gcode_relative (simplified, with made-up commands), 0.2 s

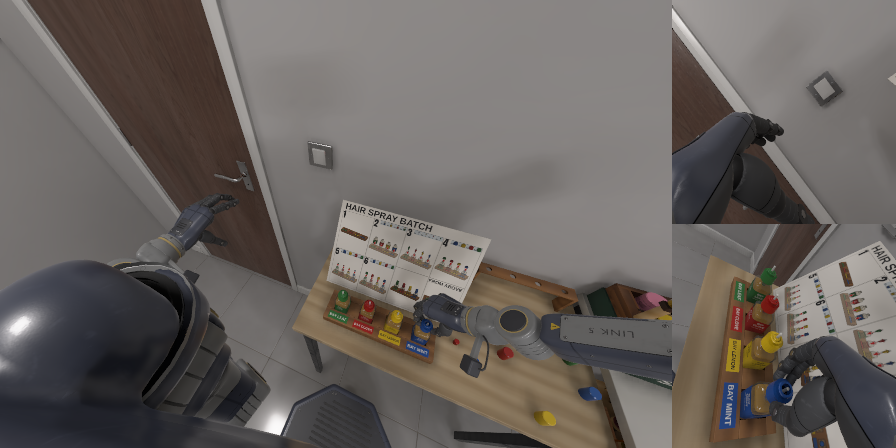R 381 -115 112, 0 0 -100, 44 90 0, 22, tips 14 29 124, 24 66 125, 6 66 125, -10 44 56, -22 42 51. L 364 451 294, 71 1 -71, -71 -1 -71, 96, tips 15 12 123, 21 -106 124, 4 -106 125, -13 -107 122, -28 -104 102. Base. Camera 104 29 733, 62 26 -74, 39 -92 0

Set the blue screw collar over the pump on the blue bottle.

T1 G91 G1 X1.4 Y2.1 Z-0.2 A0.0 B-0.2 C-23.0 S7.1
T1 M100 (thumb) 1.1 0.8 0.2
T2 G91 G1 X0.6 Y0.9 Z-0.5
